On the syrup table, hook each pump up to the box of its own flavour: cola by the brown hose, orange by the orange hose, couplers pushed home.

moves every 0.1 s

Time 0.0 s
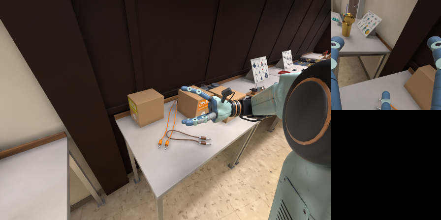C533 R519558338400507503504514599142t500418647i571541647m429541647e546512267

Rt500501500i499500500m501500500
R496504504500501499500t500512500i490494500m510494500
R489510511499504497500
R482517518498507495500t500510499i491495499m509495499
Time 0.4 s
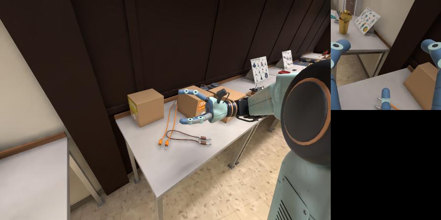C533 R516561341401510506508514599125t500429647i561535647m439535647e545512268

R478522523497509493500t500507499i491495499m509495499
R475527526496511491500t500506500i490495500m510495500
R472530529496514489500t500505500i490494500m510494500
R471533528495515488500t500506500i489494500m511494500
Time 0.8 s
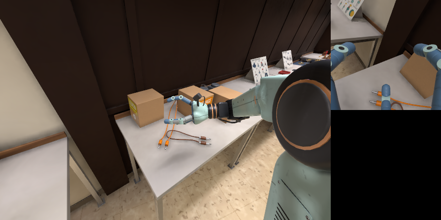C533 R504573354405524522526518595102t500437647i550529647m450529647e544513268

R473534526495515488500t500507500i490494500m510494500
R477533523495516488500t500508500i490494500m510494500
R479533520495516488500t500509500i490494500m510494500
R482532516495516488500t500509500i490494500m510494500
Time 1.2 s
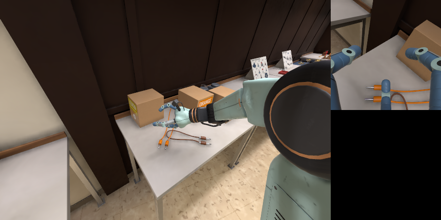C533 R495588364417541538549519585076t500447646i538522647m463522647e542513268

R484531513495516488500t500509500i490494500m510494500
R487530509495515488500t500511500i490494500m510494500
R490530506496515488500t500512500i489494500m511494500
R493528503496515488500t500512500i489494500m511494500
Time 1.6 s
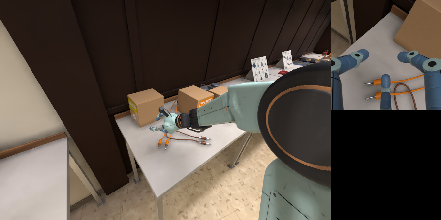C533 R490601368435557551569514571048t500461647i525515647m475515647e540513267

R495527499496515487500t500512500i491495500m509495500
R497526496496515487500t500512500i495497500m505497500
R500524494497514487500t500512500i497498500m503498500
R502522491497514487500t500503499i494497498m506497498
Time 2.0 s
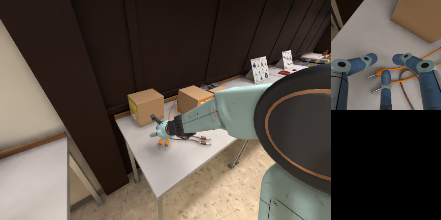C533 R490613366459570559584503554028t500476647i518511647m482511647e538513266

R504520489498514486500t500509496i485491493m515491493
R507518487499513486500t500504499i496497498m504497498
R509517485499513486500t500510498i492495496m508495496
R510515484500513486500t500499503i508505504m492505504
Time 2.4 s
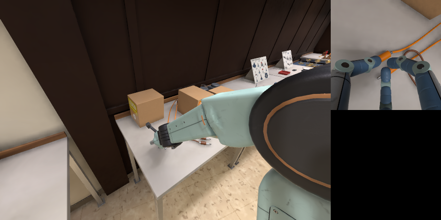C533 R493619362483576563592489539010t500482644i510505643m490505643e536513266

R511513483501512486500t500497502
R512511484501511488500
R511509487501509490500i504502501m496502501
R508508492502506492500
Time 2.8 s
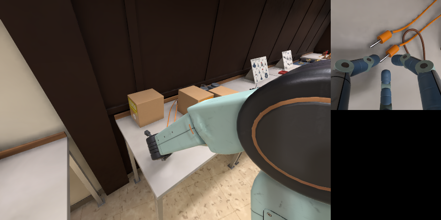C533 R499624354508576565593471522024t500479646i517510647m483510647e533514268

R505509497502504494500
R503508499
R501504500500501499500
hold
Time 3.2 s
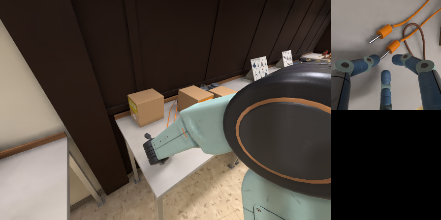C533 R500627354513574566592467519025t500479646i518510647m482510647e531515270

hold
R500505507
R501509513500501500500
R501510514
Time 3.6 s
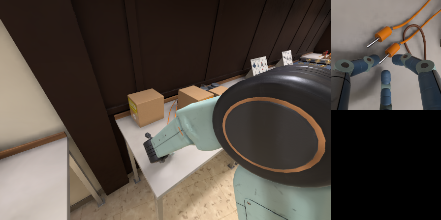C533 R500629357514574565592466518025t500479646i518510647m482510647e529516272

R501509511
R501508508
R501508506
R500506504
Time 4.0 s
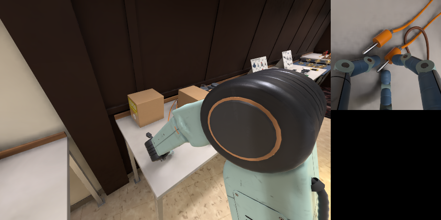C533 R501632361514574566592467518023t500481645i518510647m483510646e527518277

R501506502t500503501i496498500m504498500
R501507502
Rt500502501i496498500
R501507501t500502502i500499500m503497501
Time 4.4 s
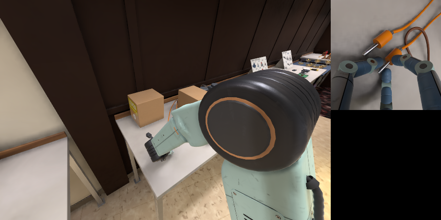C533 R500633361514574566593467518016t500486645i516511647m487509646e526519277

R501508501t500502501m503497500
R501509501t500502501m503497500
R502509502t500502501m499499500
R502509502t500498501m499498500
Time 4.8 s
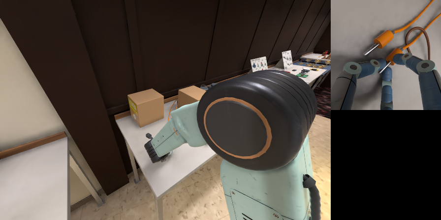C533 R500633361514573566592467518013t500491645i520511648m490508646e526519278

R502510502t500501499i490494496m505494497
hold
hold
hold
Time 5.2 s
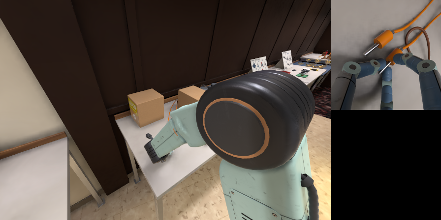C533 R500634361514573567592466518012t500492644i520512647m491508646e526519278

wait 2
R502508501
R502504501
R501499501
R501494501
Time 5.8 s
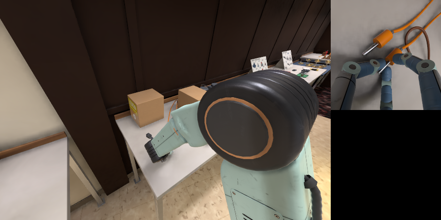C533 R501633361514574566592466518012t500490645i518510647m491507646e526519277

R501490501t500504498m507496496
R500488500t500505498i494497497
R500488500i496498498m505496497
R500493500t500504499i496498498m505495497
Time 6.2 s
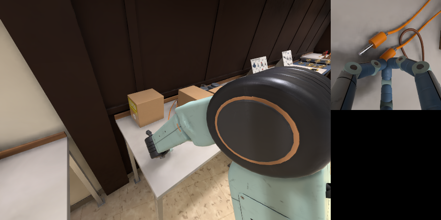C533 R501628361514574566592466518000t500493644i509505643m495505644e529517274

Rt500500503i502501504m499499503
hold
Rt500502502i500500503m501498502
Rt500494500i503502500m493503500
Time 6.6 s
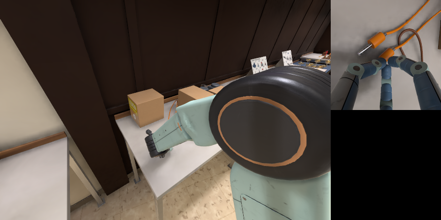C533 R501628361514574565592466518003t500492647i511506647m494505647e529517274

Rt500487499i510506499m485507499
Rt500484499i510506500
hold
hold
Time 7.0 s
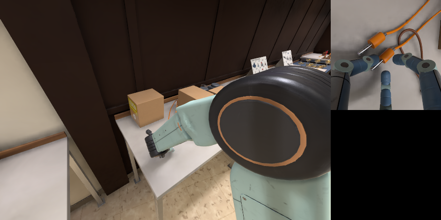C533 R501628361514574565592466518029t500477647i520511647m480511646e529517274

hold
hold
R500500501
R500501502501500500500
R500502504502500500500
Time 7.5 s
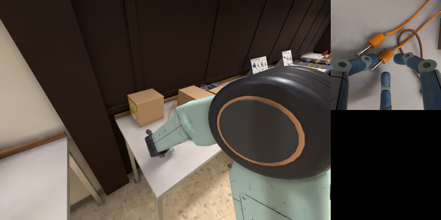C533 R501628362514574566592466518032t500476647i521512647m479512646e529517274

R501504505502500499500
R501505506502500499500
R501506507
R502507508
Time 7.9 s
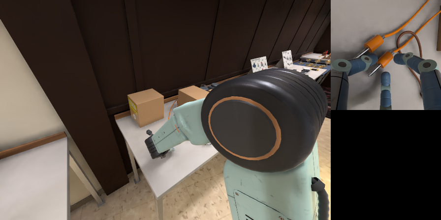C533 R501630364515572568592465517032t500476647i521512647m479512646e527518277

R502507508
R502507507
R501506506
R501506504
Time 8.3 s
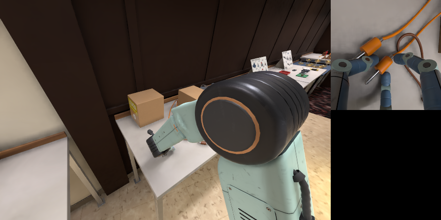C533 R502632367514572568592465517030t500478645i521512647m479512646e526520280

R501506503t500503502i495497500m503498501
Rt500507502m507495501
R502506502t500501502i495497500
Rt500497501i495497500m498500501
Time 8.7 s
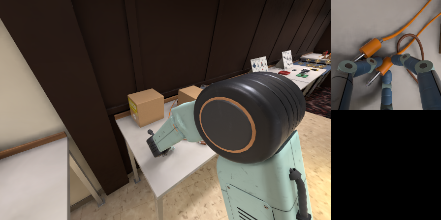C533 R502633368514572568592466517019t500485646i516509647m485511647e526520280

Rt500504498i491495496m507493496
R501505501t500512494i484491490m515488490
Rt500517491i479488485m522484485
Ri482489488m521484485
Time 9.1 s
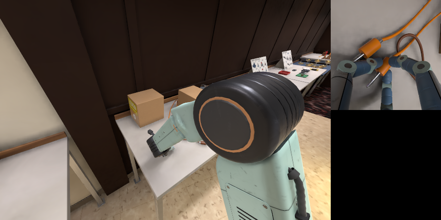C533 R502633368514572568592465517014t500486645i512507645m486511646e526520281

R501505500i482490488
Rt500515492m520484486
hold
hold
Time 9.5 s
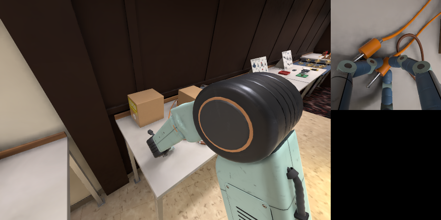C533 R502633368514572568592465517014t500486644i512507645m486511645e525520281

R501504500
R501502500m519483486
R501499500
R500495500
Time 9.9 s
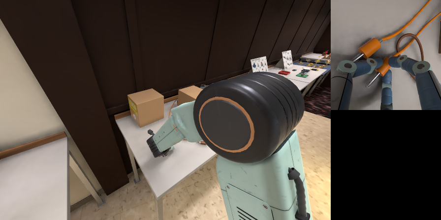C533 R502633368515572568592465517014t500486645i512507645m486510646e526520280

R500492500t500513493i486492491m517484488
R500491500t500510495i490494494m513486491
R500492500
R500495500t500511495i490495494
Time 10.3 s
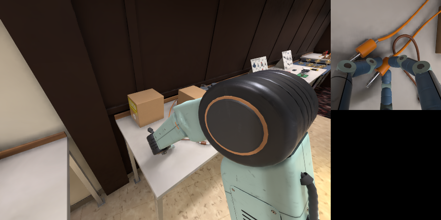C533 R502629368515572568592465517015t500485645i512506645m485510646e527519278

hold
hold
hold
R502500504
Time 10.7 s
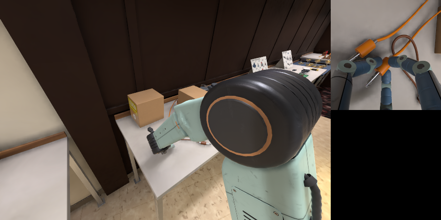C533 R502629368515572568592465517015t500484645i512506645m485509646e527519278

R505501508500498500500
R508502513500496500500t500512494i491495495m513486490
R511502517500495500500
R512501519500495500500
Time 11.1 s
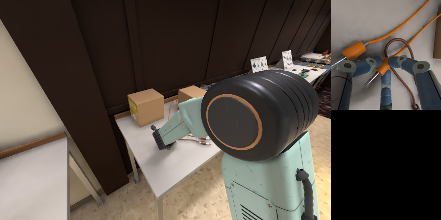C533 R506630374511572568591465523015t500484645i512506645m485509645e528519280

R512501520500495500500
R511501519501495500500
R510501517501495500500
R508502514500496500500t499513494i493495496
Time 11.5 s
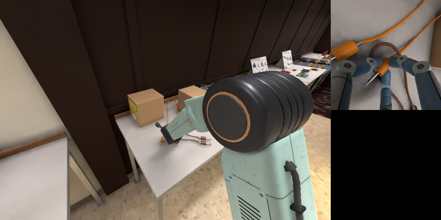C533 R510630381506572569589465528015t500484645i511507645m485509645e530521283

R506503511500497501500
R504504507
R502504504500499500500
hold
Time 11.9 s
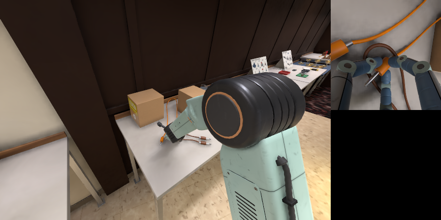C533 R512632385504572569589466531015t500484645i512506645m485509645e530522286

hold
hold
Rt499513494i494495497m514486490
hold
R500501500t499514493i495495497
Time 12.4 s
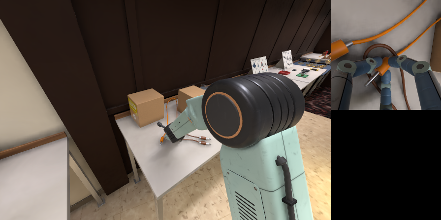C533 R512632385504572569589465531015t500484645i512506645m485509645e530522286

R500502500t499509496i497497498m510491494
Rt500502499i499499499m502498499
Rt500498500i501501500m499501500
Rt500496500i503502500m497501500
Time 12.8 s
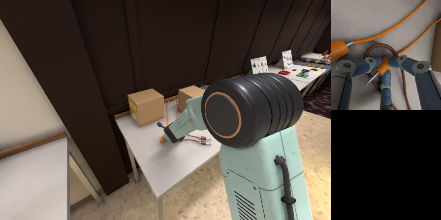C533 R512632385504572569588465531017t500483646i512506645m483510646e530522286

Rt500494500i508505501m495502500
Rt500493500i508505501m494503500
Rt500493501i506504501
R500501500t500493502i505503501m496502501
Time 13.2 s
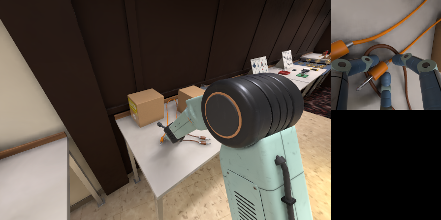C533 R512632385504572569589465531029t500478645i519510646m479513645e530522286

Rt500493502i505503501m496502501
Ri505504501
R500500500t500492503i505504502m496502502
R500497499t500495502i502502501m498500501
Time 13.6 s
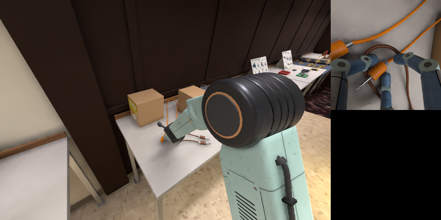C533 R512632385504572569589465531033t500476645i521511646m478514646e530522286

R500492498t500501500i496498499m504497499
R499485495t500508497i490495496m510494496
R499478491t500508497
R500471487t500495500i504503500m496502500
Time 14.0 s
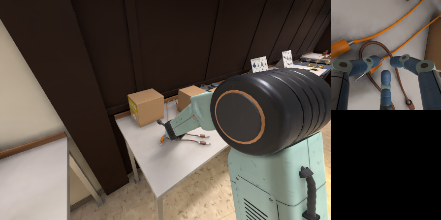C533 R512624382504572569589465531019t500480644i514508643m485509643e532519281

R500472486t500477503i521512504m480512503
R500484492t500471502i529516503m473516503
R500495498
R500500501i512507500
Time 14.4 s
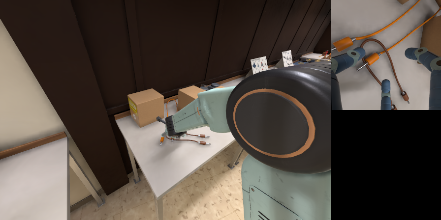C533 R512618379504572569589466531078t500452647i541523647m459524647e534516274

Ri505503500
Rt500499500m498501500
R501496501500501500500
R502491502501503501500
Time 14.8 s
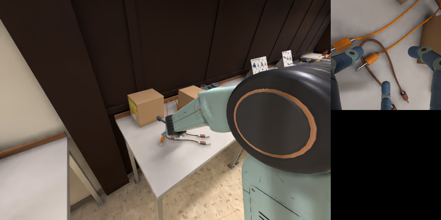C533 R512617379504572569589466530084t500450646i543525647m457525647e535516274

R503490504501507503500
R505494505501510505500
R506500506501512507500
R507503507502513508500
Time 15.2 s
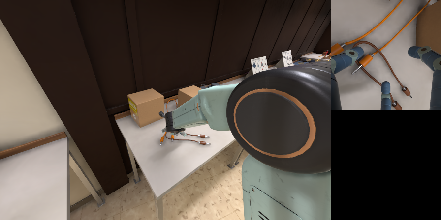C533 R515615381509571569595473515084t500450646i543525647m457525647e535516274

R506504507503514508500
R506505507503514508500
R506506506503512507500
R506506506503511506500
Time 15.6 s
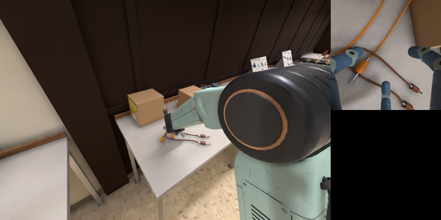C533 R517617384514570570599483498084t500450646i543525647m457525647e533517277

R504505505503509505500
R502504504502506504500
R501502502501504502500
hold
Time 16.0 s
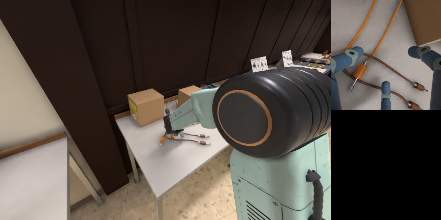C533 R519619386517569571598489487084t500450646i543525647m457525647e532518280

hold
hold
B500497500
B500491500
B500486500
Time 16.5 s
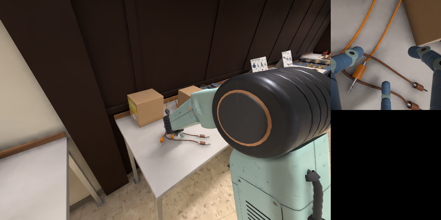C533 R519618386517568571598489487084t500450646i543525647m457525647e533518280

R502500501 B500481500
B500477500
B499473500
B499469500
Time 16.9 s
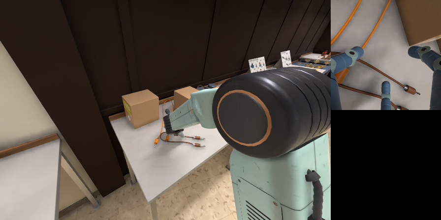C533 R519619386517568571598489487084t500450646i543525647m457525647e532518280

B500466500
B500465501
B500464501
B499464500
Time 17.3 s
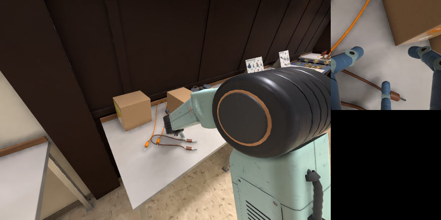C533 R519619386517568571598489487084t500450646i543525647m457525647e532518280

B499464500
B499465500
B500466500
B500469500
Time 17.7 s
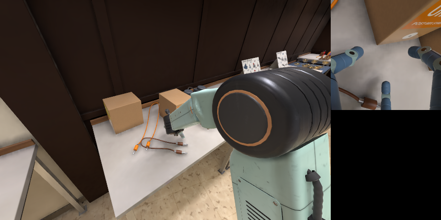C533 R519619386517568571598489487084t500450646i543525647m457525647e532518280

B500473500
B500477500
B500481500
B499486500
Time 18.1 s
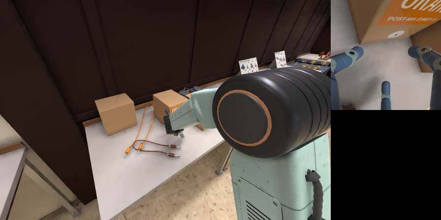C533 R519619386517568571598489487084t500450646i543525647m457525647e532518280

B499491500
hold
hold
hold
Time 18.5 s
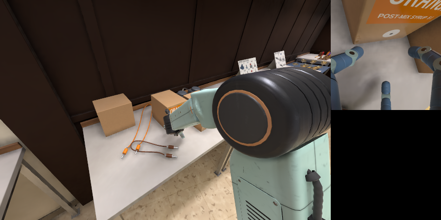C533 R518619386517568571598489487084t500450646i543525647m457525647e532519280

R504499498500503502500
R510498497501506505500
R513497496501508507500
R515496494501510509500
